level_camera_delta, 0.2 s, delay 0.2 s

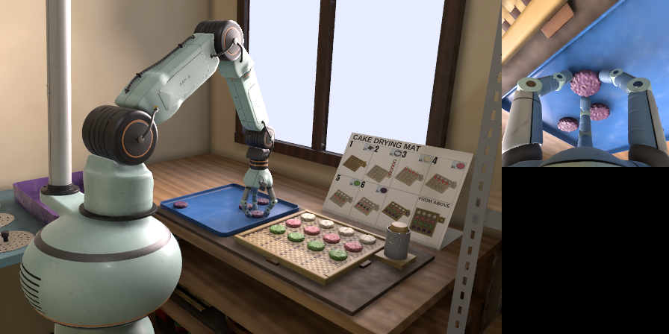R 32 516 1333, -1 100 0, -93 -1 36, 47, tips 0 -31 147, 27 16 147, -28 16 147. Base. Camera 1349, 1 26 96, 100 -2 0

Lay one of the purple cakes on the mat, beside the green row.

R500493500500500500484t500509497i488493495m511494496
